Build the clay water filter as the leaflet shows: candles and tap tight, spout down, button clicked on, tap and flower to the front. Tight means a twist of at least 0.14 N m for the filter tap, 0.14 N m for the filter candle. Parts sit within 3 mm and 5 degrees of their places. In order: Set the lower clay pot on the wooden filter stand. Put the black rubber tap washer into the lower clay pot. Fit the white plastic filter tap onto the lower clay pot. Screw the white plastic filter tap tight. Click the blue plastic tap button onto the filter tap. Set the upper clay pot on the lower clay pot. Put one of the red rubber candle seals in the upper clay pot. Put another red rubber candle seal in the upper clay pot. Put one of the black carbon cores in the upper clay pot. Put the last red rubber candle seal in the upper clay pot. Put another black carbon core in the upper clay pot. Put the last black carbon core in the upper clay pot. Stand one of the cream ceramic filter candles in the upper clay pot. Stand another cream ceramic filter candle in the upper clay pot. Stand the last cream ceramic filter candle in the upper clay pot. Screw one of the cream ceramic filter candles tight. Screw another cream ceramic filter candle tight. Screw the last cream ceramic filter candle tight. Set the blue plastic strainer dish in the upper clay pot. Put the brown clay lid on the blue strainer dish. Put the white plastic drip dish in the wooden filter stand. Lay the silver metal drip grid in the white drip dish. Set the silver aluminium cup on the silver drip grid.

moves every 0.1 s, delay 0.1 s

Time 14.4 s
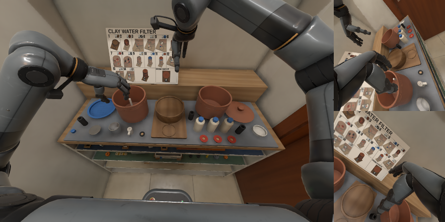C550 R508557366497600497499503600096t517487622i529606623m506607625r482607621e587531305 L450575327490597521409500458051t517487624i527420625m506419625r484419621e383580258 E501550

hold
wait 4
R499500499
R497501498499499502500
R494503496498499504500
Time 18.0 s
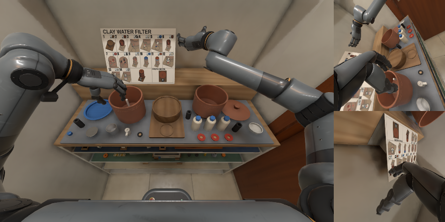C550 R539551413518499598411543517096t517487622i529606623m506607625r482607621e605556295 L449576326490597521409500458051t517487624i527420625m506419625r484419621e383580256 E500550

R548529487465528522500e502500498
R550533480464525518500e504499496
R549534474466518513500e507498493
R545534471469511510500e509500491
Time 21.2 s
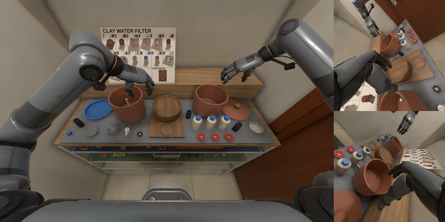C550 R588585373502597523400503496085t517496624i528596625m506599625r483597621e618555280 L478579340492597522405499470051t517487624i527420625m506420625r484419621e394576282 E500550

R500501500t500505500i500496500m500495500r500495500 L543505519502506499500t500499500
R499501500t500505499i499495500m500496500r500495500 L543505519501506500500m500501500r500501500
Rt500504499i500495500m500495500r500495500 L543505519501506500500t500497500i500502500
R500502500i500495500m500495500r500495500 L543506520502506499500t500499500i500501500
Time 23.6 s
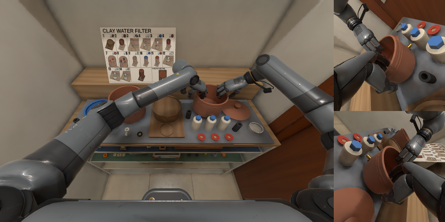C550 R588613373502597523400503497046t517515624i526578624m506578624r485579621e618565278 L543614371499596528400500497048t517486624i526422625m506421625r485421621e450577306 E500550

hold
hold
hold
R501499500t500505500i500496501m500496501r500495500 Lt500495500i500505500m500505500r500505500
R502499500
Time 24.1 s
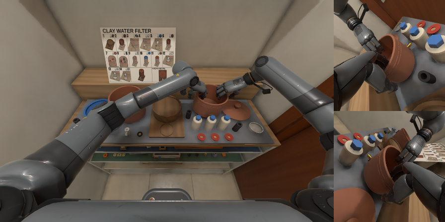C550 R588614373502597523400503497045t517516624i526578625m506578624r485578621e618566278 L543614371499596528400500497046t517485624i526422625m506422625r485422621e451577306 E500550

Rt500505500i500495500m500495500r500495500 Lt500495500i500505500m500505500r500505500
R501500500t500505500i499493500m500494500r500495500 Lt500495500i500505500m500505500r500505500
Rt500505500i499493500m500494500r500495500 Lt500495500i500505500m500505500r500505500
Ri499494500m500495500r500495500 Lt500495500i500505500m500505500r500505500
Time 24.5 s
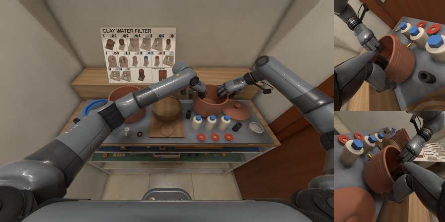C550 R588614373502597523400503497031t517522624i526570625m506571625r485571621e618566278 L543614371499596528400500497033t517478624i526429625m506429625r485429621e451577306 E500550

Rt500505500i499493500m500494500r500495500 Lt500495500i500505500m500505500r500505500
Rt500505500i499493500m500494500r500495500 Lt500494500i500505500m500505500r500505500
Rt500505500i499493500m500495500r500495500 Lt500494500i500505500m500505500r500505500
Rt500505500i499493500m500494500r500495500 Lt500494500i500505500m500505500r500505500
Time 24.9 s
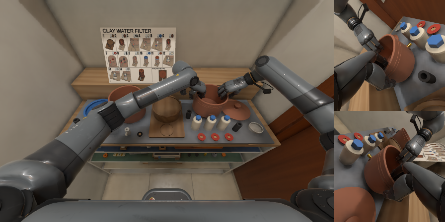C550 R588614373502597523400503497018t517528624i525562625m506564625r486565621e618566278 L543614371499596528400500497020t517472624i525435625m506435625r486435621e451577306 E500550

Rt500505500i499493500m500494500r500495500 Lt500494500i500505500m500505500r500505500
Rt500506500i499492500m500494500r500499500 Lt500494500i499505500m500506500r500500499
Rt500506500i500496499m500494500 L499501500t500494500i499505500m500506500r500499499
Rt500506500i500498499m500499500 Lt500494500i499506500m500506500
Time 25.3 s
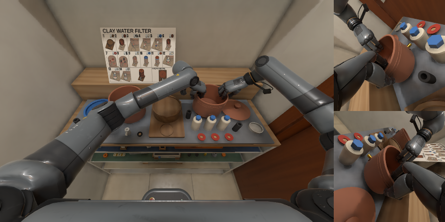C550 R588614373502597523400503497006t517534624i524556627m506558625r486563621e618566278 L543614371500596528400500497008t517465624i525441625m506441625r486435621e451577306 E500550

Rt500506499i500498498m500500499 Lt500494499i499506499m500500499
Rt501510497i499489497m500496498r500498499 Lt500497499i500502499m500503499
Rt502520492i499483494m500492497r500497499 Lt501486495i499508497m500506497r500501500
Rt504529486i498477490m500489495r500496499 Lt503476490i499514494m500510496r500502500
Rt504529486 Lt504470486i499518492m500512495r500503499
Lt504472486r500504499
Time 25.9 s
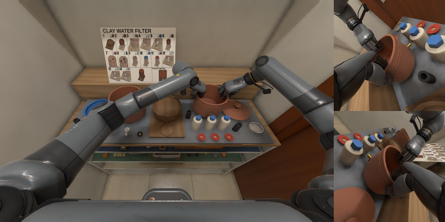C550 R588614373502597523400503497002t516537623i524554626m506556624r486561621e617566278 L543614371500596528400500498002t516461623i524443625m506442625r486437620e451577306 E500550

Rm500491496r500497499
R501499500500500500500 L499499500t505472487
R501497500 L499497500
R501495499 L499495500
R501492499 L499493499
R501488498 L499488498
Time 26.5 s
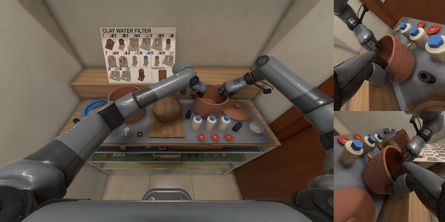C550 R588613373502597523400502497002t516537623i524554626m506556625r486561621e617565277 L543614370499596527400500498002t516461623i524443625m506442625r486437620e450577306 E500550

R500483498 L499483498
R499479497 L498479497
R499476497 L498476497
R499474498e503487499 L497473498
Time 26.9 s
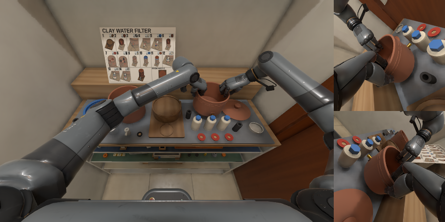C550 R587607372502597523400503497002t516537623i524554626m506556625r486561621e618563277 L543607370499596528400500498002t516461623i524443625m506442625r486437620e449575307 E500550

R498470498 L496471497
R497469497 L495469497
R496469497 L494469497
R492472497 L491473497
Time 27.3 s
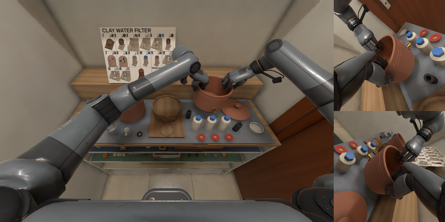C550 R586596372502597523400503497002t516537623i524554626m506556625r486561621e619558277 L541596369499596528400500498002t516461623i524443625m506442626r486437621e448570308 E500550

R488476498 L486476497
R482481497 L480481497
R477485496 L475486497
R471488495500501500500 L470491496500500500500
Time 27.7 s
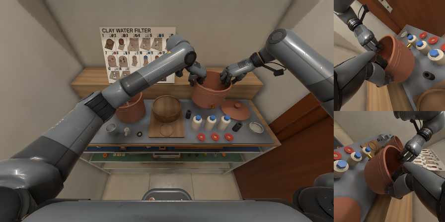C550 R578589371502597523400502497002t516537623i524554626m506556625r486561621e618557278 L534589368499596528400500498002t516461623i524443625m506442626r486437621e442569308 E500550

R467492495t506528487 L466493496
R465495495e498499503 L464495495
R464495495e497499504 L463496495500500500500
R464495494e496501506 L462497496
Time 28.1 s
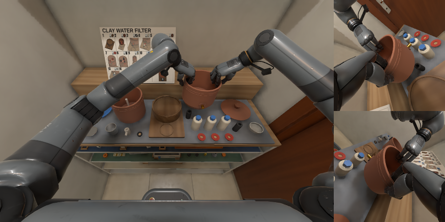C550 R564588369502597523400502497002t517536623i524554626m506556625r486561621e617557280 L519588367500596528400500498002t516461623i524443625m506442626r486437621e430573305 E500550

R464496494501501500500e495502507 L462497496
R464496494e494502508 L463497495500500501500
R465495495e493501509 L463496495t506472487m500512494
R465496495500501500500e492502511 L463497495500500500500
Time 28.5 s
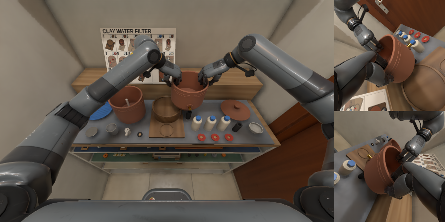C550 R548589367502597523400502498002t517537623i524554626m506556625r486561621e615559283 L503589365500596528400500499002t516461623i524443625m506442626r486437621e418575300 E500550

R465495495e491502512 L463496495e475501487
R466496495e490502511 L464497496e476499487
R468497495501501500500e490501511 L466498496500500500500
R472500495e491503510 L471501496
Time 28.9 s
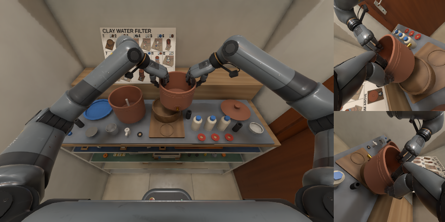C550 R533589365502597522400503499002t517537623i524554626m506556625r486561621e610560289 L488589363500596528400501499002t517461623i524443625m506442625r486437621e408575294 E500550

R477500497e492503508 L476501497
R483502498e494503505 L482503498
R488503498 L487503498
R493503498 L492504498
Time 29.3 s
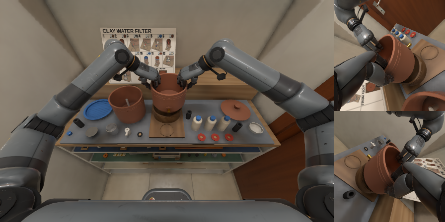C550 R525591364502597523400503499002t517536623i524554626m506556625r486561621e607562292 L480592363500596528400501500002t517461623i524443625m506442625r486437621e404577290 E500550

R496502498 L495502499
R498501499 L497500499
L498499499
R500497498
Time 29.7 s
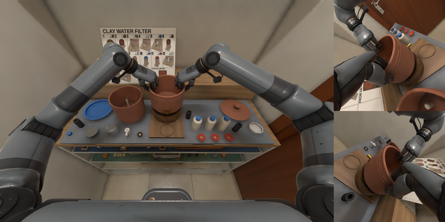C550 R523593364502597523400503499002t517537623i524554626m506556625r486561621e606563292 L479594363500596528400500500002t517461623i524443625m506442625r486437621e403577289 E500550

hold
hold
R501496499
R501497499 L500497498
L500498498
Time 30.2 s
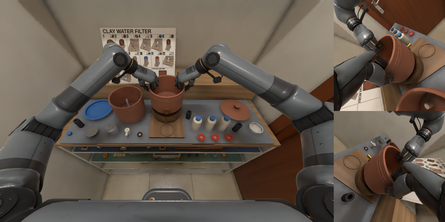C550 R523593364502597523400503499002t517536623i524554626m506556625r486561621e606563292 L479594363500596528400500500002t517461623i524443625m506442625r486437621e403577289 E500550

R501498498 L499499498
R501500498 L499500498
R501500498 L500500498
R501500499 L500501498
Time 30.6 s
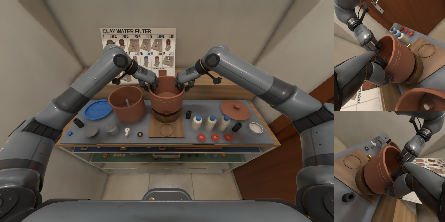C550 R523595364502597523400503499002t517536623i524554626m506556625r486561621e606563292 L479595363500596528400500500002t517461623i524443625m506442625r486437621e403578289 E500550

R501499499 L500501498
R501499499 L500500498
R501499499 L500500498t507473488r500504499
R501500499 L499500498
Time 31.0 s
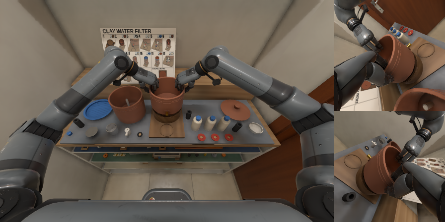C550 R523596364502597523400503499002t517536623i524554626m506556625r486561621e606564291 L479596363500596528400500500002t517461623i524443625m506442625r486437620e403579288 E500550

R501500498 L499500498
R501499499 L499500499
R501498499
L500498499
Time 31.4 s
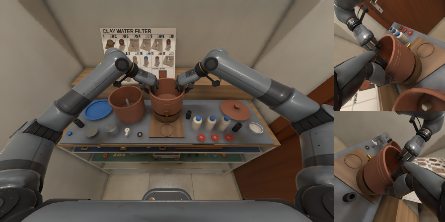C550 R523597364502597523400503499002t517537623i524554626m506556625r486561621e606565291 L479598363500596528400500500002t518462624i524443625m506442625r486437621e403579288 E500550

R501497499
hold
L499497498
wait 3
R501497499
R501498499 L499498499
L499499499
R501499499 L499500499
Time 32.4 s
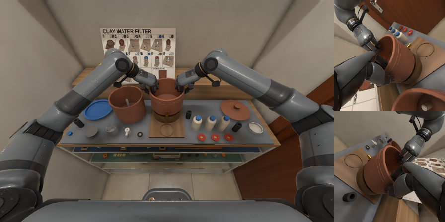C550 R523598364502597523400502499002t517537623i524554626m506556625r486561621e606565292 L479598363500596528400500500002t518462624i524443625m506442625r486437621e403579288 E500550

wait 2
L499502500t503481493i499511496m500510495
Lt503490497i500498501m500503498
Lt501514502i502476503m500485502r501520483
Lt499534502i504457500m500464502r501524466
